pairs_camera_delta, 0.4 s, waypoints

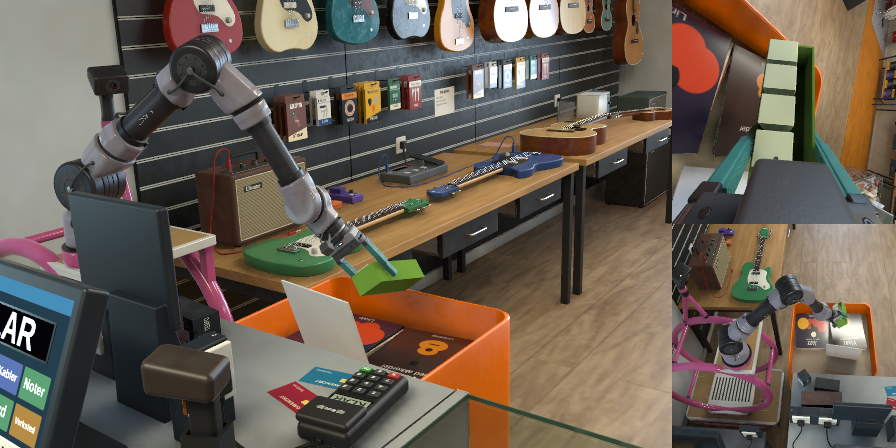R 102 129 1740, 69 71 15, 67 -53 -53, 68. Camera 1540, -6 -96 -27

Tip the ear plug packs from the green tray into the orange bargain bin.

position x=+5 y=+47 z=+21 rotation rx=-18.5 ry=-1.3 rz=-15.3 grip=-3
